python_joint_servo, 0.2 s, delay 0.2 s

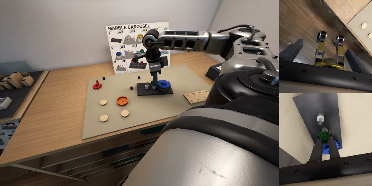R joints 82 83 -86 110 -96 96 -21, 344 -434 879, -12 -13 -98, 74 -68 0, 16. L joints 122 40 -81 114 125 -105 80, 317 129 1114, 0 0 -100, 0 -100 0, 110. Torso joints 355. Base. Head -46 46. Camera 96 -58 1229, 49 -50 -72, -72 -70 0
right.servo_j([1.437, 1.457, -1.507, 1.916, -1.675, 1.683, -0.371])
right.gripper.move(0.016)
left.servo_j([2.121, 0.693, -1.422, 1.981, 2.177, -1.832, 1.402])
left.gripper.move(0.110)
torso.move(0.355)
base.move(0.000, 0.000, 0.000)
head.move(-0.797, 0.798)

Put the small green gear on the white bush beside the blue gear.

right.servo_j([1.407, 1.453, -1.523, 1.912, -1.693, 1.641, -0.367])
right.gripper.move(0.000)
